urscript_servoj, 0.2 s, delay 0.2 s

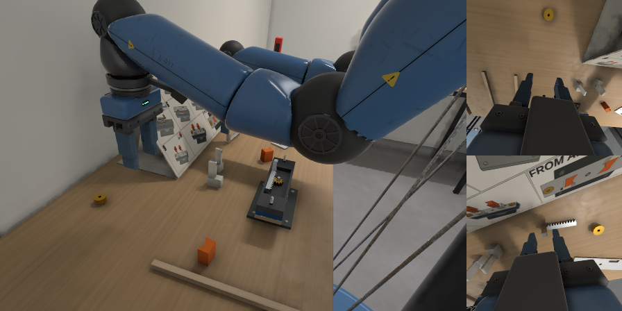R joints 8 14 82 0 -96 2, 519 -275 59, -1 0 -100, -17 -98 0, 34. L joints -12 25 83 0 -108 9, 571 107 158, 0 0 -100, -7 -100 0, 45. Torso joints 765. Base. Camera 292 459 426, 23 -82 -52, -95 -30 6
servoj([0.1330, 0.2477, 1.4262, -0.0037, -1.6795, 0.0400]) # right
rq_move(163) # right
servoj([-0.2170, 0.4431, 1.4441, 0.0031, -1.8846, 0.1516]) # left
rq_move(132) # left
set_torso([0.765])
set_base([0.000, 0.000, 0.0000])

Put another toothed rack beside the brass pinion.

servoj([0.1328, 0.2456, 1.4198, -0.0037, -1.6703, 0.0402]) # right
servoj([-0.2176, 0.4413, 1.4456, 0.0018, -1.8831, 0.1525]) # left
set_base([0.000, 0.000, 0.0001])
